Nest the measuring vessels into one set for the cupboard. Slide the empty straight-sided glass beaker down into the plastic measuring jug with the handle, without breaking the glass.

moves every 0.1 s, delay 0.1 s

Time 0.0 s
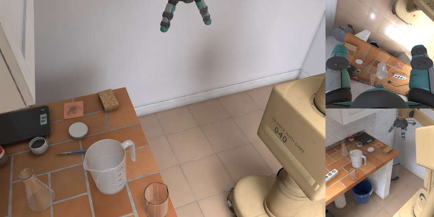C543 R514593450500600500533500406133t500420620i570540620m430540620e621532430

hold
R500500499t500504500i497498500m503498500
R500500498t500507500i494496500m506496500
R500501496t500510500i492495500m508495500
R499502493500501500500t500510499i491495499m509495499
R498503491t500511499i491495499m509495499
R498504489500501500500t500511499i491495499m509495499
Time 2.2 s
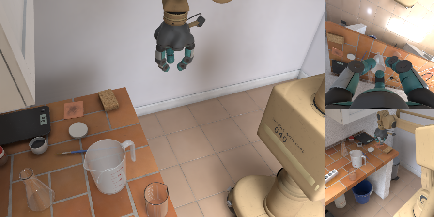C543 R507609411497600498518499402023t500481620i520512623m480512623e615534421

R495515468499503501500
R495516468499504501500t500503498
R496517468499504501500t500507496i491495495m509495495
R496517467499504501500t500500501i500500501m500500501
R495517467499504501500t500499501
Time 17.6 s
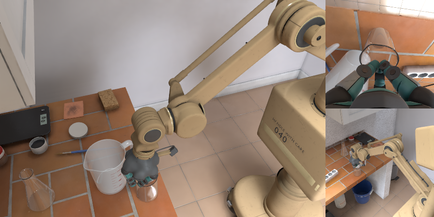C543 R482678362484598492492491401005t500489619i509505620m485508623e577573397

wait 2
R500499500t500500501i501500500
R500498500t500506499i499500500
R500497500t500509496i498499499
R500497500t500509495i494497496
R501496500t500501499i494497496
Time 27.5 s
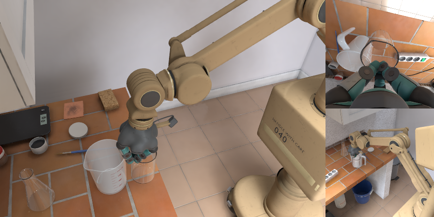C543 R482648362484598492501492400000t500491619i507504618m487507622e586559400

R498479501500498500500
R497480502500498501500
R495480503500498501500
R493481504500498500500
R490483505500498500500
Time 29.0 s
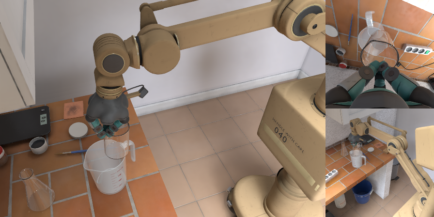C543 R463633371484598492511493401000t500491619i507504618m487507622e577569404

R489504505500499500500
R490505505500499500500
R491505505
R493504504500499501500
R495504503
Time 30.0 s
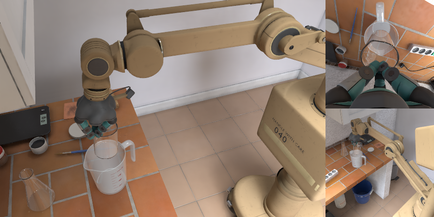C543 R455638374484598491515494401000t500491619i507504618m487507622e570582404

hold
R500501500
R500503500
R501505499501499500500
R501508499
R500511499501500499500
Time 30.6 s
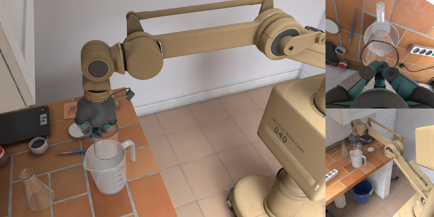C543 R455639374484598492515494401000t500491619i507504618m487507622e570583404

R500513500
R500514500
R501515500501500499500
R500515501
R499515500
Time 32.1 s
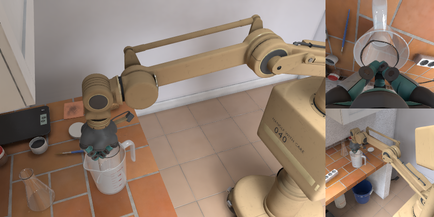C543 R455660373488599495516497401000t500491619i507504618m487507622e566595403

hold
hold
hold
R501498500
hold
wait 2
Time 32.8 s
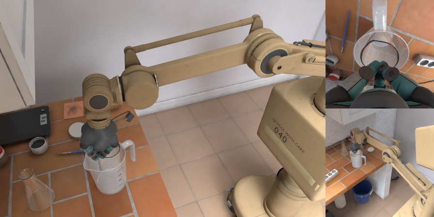C543 R455660373488599495516497401000t500491619i507504618m487507622e566595403

R501501500
R501503500
R501504500
R500504500
R500505500
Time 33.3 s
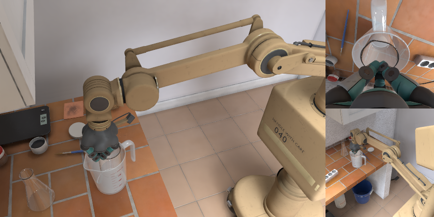C543 R455662373488599495516497401000t500491619i507504618m487507622e566595403

R500505500
R500505500
R501505500
R501505500
R500504501
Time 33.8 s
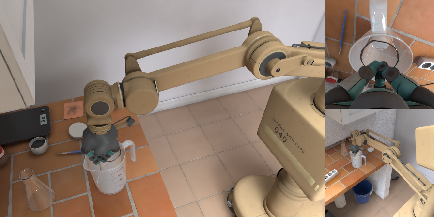C543 R455665373488599495516497401000t500491619i507504618m487507622e566597402

R500504501
R501504500
R501505499
R501505500
R500505500
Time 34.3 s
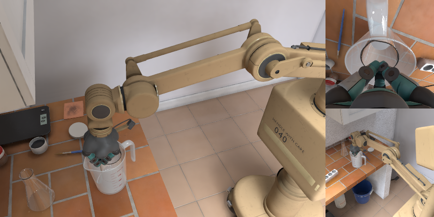C543 R455668373488599495516497401000t500491619i507504618m487507622e565598402

R500505500
R500505500
R501505501
R501504501
R500504500
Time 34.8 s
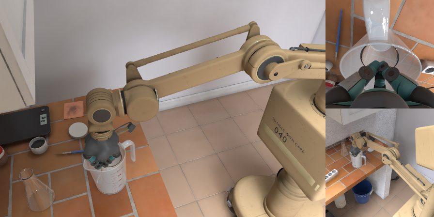C543 R455671373488599495516497401000t500491619i507504618m487507622e565599402

R500503500
R500501500
hold
hold
R500500500
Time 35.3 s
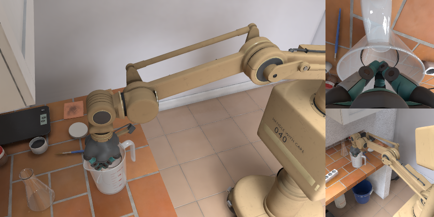C543 R455673373488599495516497401000t500491619i507504618m487507622e565601402

R500501500
R501502501
R501503500
R500503500
R500502500
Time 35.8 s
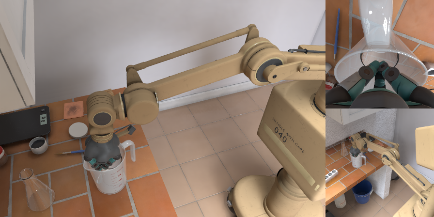C543 R455674373488599495516497401000t500491619i507504618m487507622e565601402

hold
R501500501
hold
R501501500
hold
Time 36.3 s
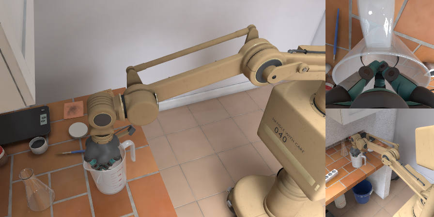C543 R455675373488599495516497401000t500491619i507504618m487507622e565602402

R501500500
R500500500
hold
R500501500
hold
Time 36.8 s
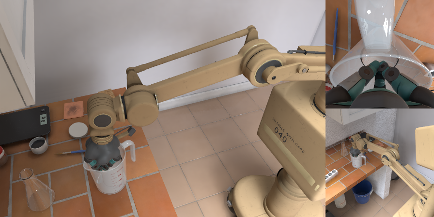C543 R455676373488599495516497401000t500491619i507504618m487507622e565602402

hold
R501500500
hold
R500500501
R500501501
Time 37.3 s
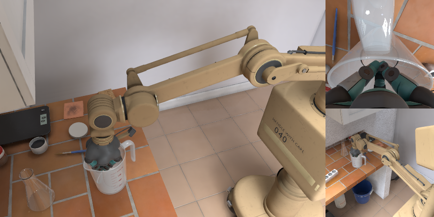C543 R455676373488599495516497401000t500491619i507504618m487507622e565602402

hold
R500501500
R500499500
hold
hold
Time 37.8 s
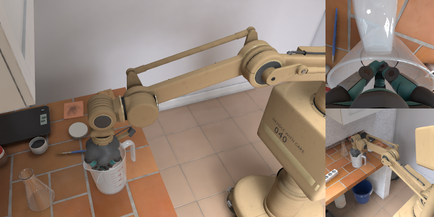C543 R455676373488599495516497401000t500491619i507504618m487507622e564603402

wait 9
Rt500501500i500500501m498501501
Rm496503502
Rm495503502
Rt500501500m495503502
Rm495503502
Rm498501501
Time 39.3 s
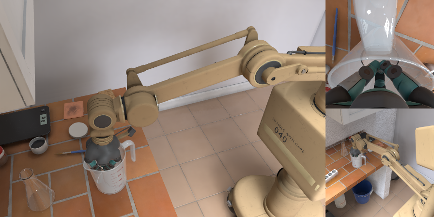C543 R455676373488599495516497401007t500490619i509505620m482510624e565603402

hold
hold
Rm499500500
hold
hold
Rm497502501
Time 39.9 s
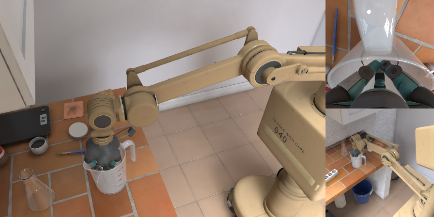C543 R455676373488599495516497401007t500490619i509505620m482511624e565603402

hold
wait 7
R501498500
R501497500
R500497500m499501500
R500496500
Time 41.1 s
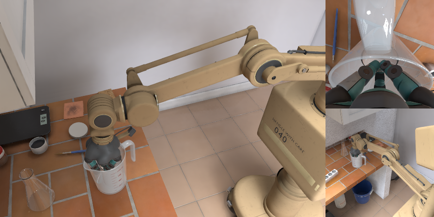C543 R455676373488599495516497401009t500490619i509505620m480512625e565602402

R500496500m499500500
R500495500
R500494500m498501501
R500493501
R501493501m498501501
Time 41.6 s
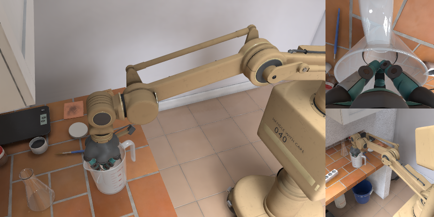C543 R455673373488599495516497401007t500490619i509505620m482510624e565601402

R501494500m499500500
R500494500m501500500
R500495500m501499499
Rm503498499
hold
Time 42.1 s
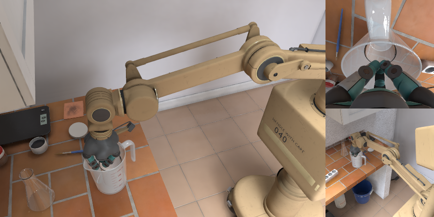C543 R455670373488599495516497401007t500490619i509505620m482511624e565600402

Rm502499499
Rm500500499
R501496501m499500500
R502491502m500500499
R503486502m501500500
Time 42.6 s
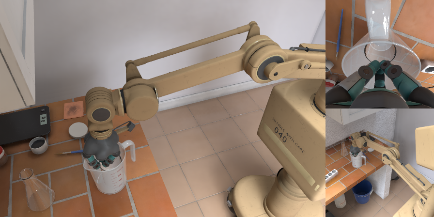C543 R455670373488599495516497401005t500490619i509505620m484509623e565599402

R503482502
R503479502
R503478502
R504479502
R504479502
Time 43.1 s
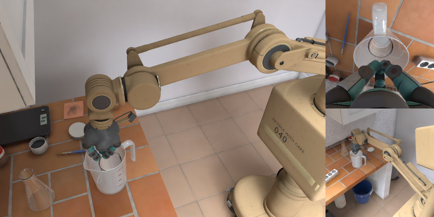C543 R456660375488599495516497401005t500490619i509505620m484509623e567591403

R503484502
hold
hold
hold
hold
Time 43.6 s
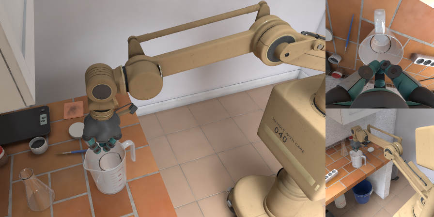C543 R457654375488599495516497401005t500490619i509505620m485509623e568587404

R501498501t500494501i506503503
R501497501t500489501i508505501m498501498
R501494501t500486500i512507500m493504497
R502492501t500487500i515509501m488507499
R503489502500500499500t500485500i515509500m486508500
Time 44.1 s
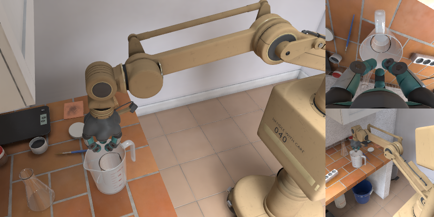C543 R457652376488599495516497401018t500479620i516509620m483510620e569586404

R504487502t500487500i513507500m488507500
R505486503501500499500t500487500i511507499m489506499
R507485504501500499500t500488499i511506499m489506499
R509484505t500488500i511507500m489507500
R511483506500500498500t500488500i511507500m488507500
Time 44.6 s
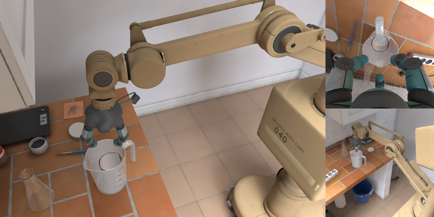C543 R460645377490599496516497401057t500460620i533519619m467519620e571581405

R512483507501500498500t500488500i511507500m488507500
R512483508501500498500t500488500i511507500m489507500
R513484508t500488500i511507500m489506500
R514484509501500498500t500488500i511507500m489506500
R515485510t500489500i511506500m489506500
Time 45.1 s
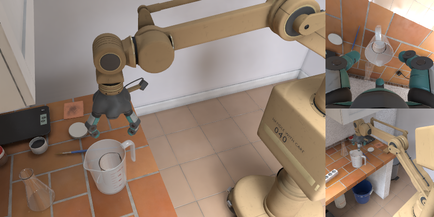C543 R467636381493600497516498401093t500442620i549528620m451528620e576571407

R516487510501500498500t500489500i511506500m489506500
R517487510t500489500i511506500m489506500
R516487510501500498500t500489499i511506499m489506499
R515488510t500491500i508505500m492505500
R515489509500500498500i507504499m494504499
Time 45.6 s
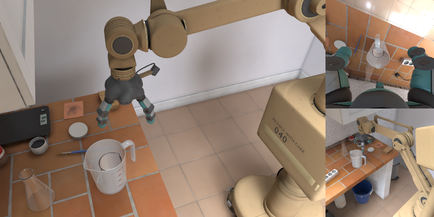C543 R476629387496600499516499401129t500425620i565537620m435537620e582560409

R515490509t500496500
R513492509501500499500
R511494508501500499500
R510494506
R509495505501500499500
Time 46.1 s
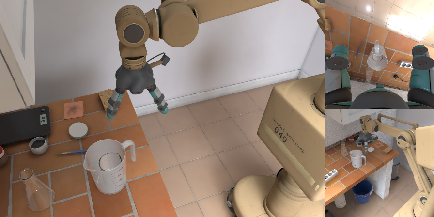C543 R483625391498600499516499401133t500420620i570541619m431540619e588553412

R508496504
R505497502500500499500
R503498501
hold
hold
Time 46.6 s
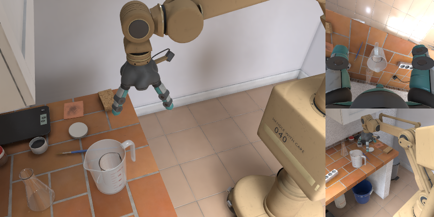C543 R485623392499600500515500401133t500420620i570541619m431540619e591551413

hold
hold
hold
hold
hold
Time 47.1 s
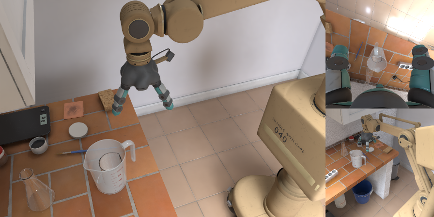C543 R485623392499600500515500401133t500420620i570541619m431540619e591551413

hold
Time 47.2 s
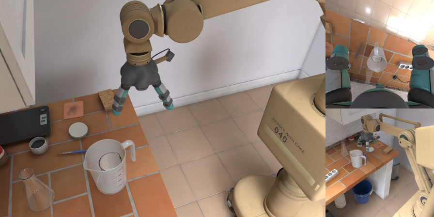C543 R485623392499600500515500401133t500420620i570541619m431540619e591551413

hold
hold
hold
hold
hold
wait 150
done
